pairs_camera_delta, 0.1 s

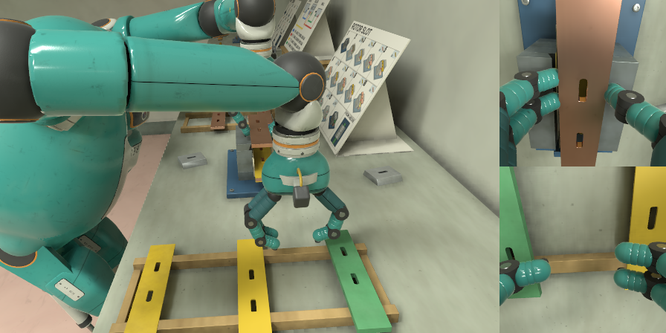R 67 110 577, 5 90 42, -100 6 -1, 48, tips 0 -33 129, 12 32 130, -12 32 130. L 20 -79 822, 5 89 45, -100 6 -2, 34, tips 0 26 145, 12 -25 146, -12 -25 147. Base. Camera 401, -5 -90 -43

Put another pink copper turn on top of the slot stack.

R: position x=+0 y=+0 z=+0 rotation rx=+0.1 ry=+0.0 rz=+0.0 thumb thumb_x=+0 thumb_y=+0 thumb_z=+0 index index_x=+0 index_y=+0 index_z=+0 middle middle_x=+0 middle_y=+0 middle_z=+0 | L: position x=+3 y=+11 z=-26 rotation rx=+0.3 ry=+0.1 rz=-0.3 grip=-15 thumb thumb_x=+0 thumb_y=-27 thumb_z=-12 index index_x=+0 index_y=+22 index_z=-8 middle middle_x=+0 middle_y=+23 middle_z=-8 | base forward=+0 left=+0 turn_left=+0.0
